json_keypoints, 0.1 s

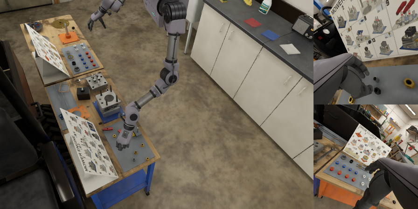R 338 -440 237, 0 0 -100, 100 0 0, 96, tips 15 -12 123, 26 105 124, 5 106 125, -16 106 122, -40 102 103. L 426 516 43, 0 0 -100, -72 -69 0, 27, tips 15 -26 124, 22 -67 125, 5 -68 125, -11 -40 66, -27 -38 60. Base. Camera 566 1137 1256, -30 -55 -78, -92 38 9
{"right": {"points": [337.6, -439.6, 356.6, 279.7, -439.7, 236.6, 395.7, -439.7, 236.6], "thumb": [15.0, -12.0, 123.1], "index": [25.9, 105.4, 124.4], "middle": [5.0, 106.2, 125.3], "ring": [-16.1, 106.2, 121.7], "little": [-39.7, 102.0, 103.2]}, "left": {"points": [425.8, 516.2, 162.8, 409.0, 499.8, 42.8, 442.9, 532.3, 42.8], "thumb": [14.6, -25.8, 124.1], "index": [22.3, -67.5, 125.2], "middle": [5.0, -68.1, 124.8], "ring": [-11.3, -40.1, 66.1], "little": [-27.1, -37.8, 59.7]}, "base": [0.0, 0.0, 0.000]}

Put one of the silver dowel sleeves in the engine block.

{"right": {"points": [337.6, -439.8, 356.6, 279.6, -439.8, 236.6, 395.6, -439.7, 236.6]}, "left": {"points": [432.4, 511.7, 161.8, 417.7, 493.2, 41.8, 447.4, 529.8, 41.8], "thumb": [14.5, -25.5, 124.2], "index": [22.5, -66.7, 124.5], "middle": [5.0, -68.3, 124.9], "ring": [-11.3, -40.1, 66.2], "little": [-27.1, -37.0, 59.2]}, "base": [-0.1, 0.1, 0.000]}
